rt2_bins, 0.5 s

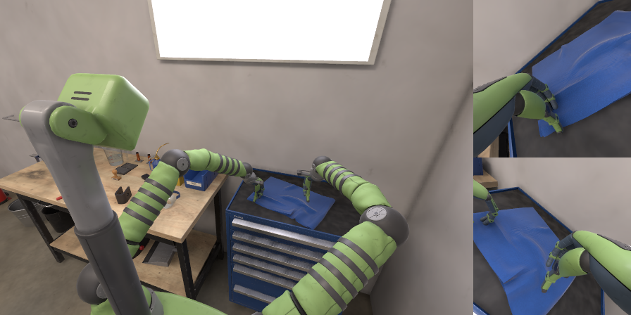R 753 -304 1073, -8 -1 -100, 98 18 -8, 32, tips 15 17 147, 23 64 144, 6 65 144. L 774 -41 977, -3 0 -100, -96 26 3, 32, tips 15 -18 147, 23 -65 144, 6 -64 143. Camera -174 -262 1761, 83 29 -48, 33 -94 -1

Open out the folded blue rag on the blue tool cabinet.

0 128 128 128 128 128 128 185 128 128 128 128 128 128 128 128 128 128 128 128 128 128 128 241 128 123 128 128 132 128 128 133 128
